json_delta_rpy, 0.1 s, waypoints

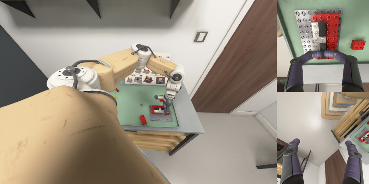R 282 -201 420, 0 0 -100, 0 100 0, 126, tips 0 -74 146, 0 74 147. L 420 284 49, 1 0 -100, 57 82 0, 4, tips 0 11 129, 0 -10 130. Base. Head 58 46. Camera 61 68 614, 37 59 -72, 84 -54 0

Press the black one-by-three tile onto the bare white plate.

{"right": {"position": {"x": 0.2, "y": 0.7, "z": -0.3}}, "left": {"position": {"x": -0.5, "y": -0.3, "z": -7.3}, "grip": 0.00, "thumb": {"thumb_x": 0.0, "thumb_y": -4.0, "thumb_z": -3.0}, "index": {"index_x": 0.0, "index_y": 10.0, "index_z": -5.0}}, "base": {"forward": 0.2, "left": -0.2, "turn_left": 0.0}}
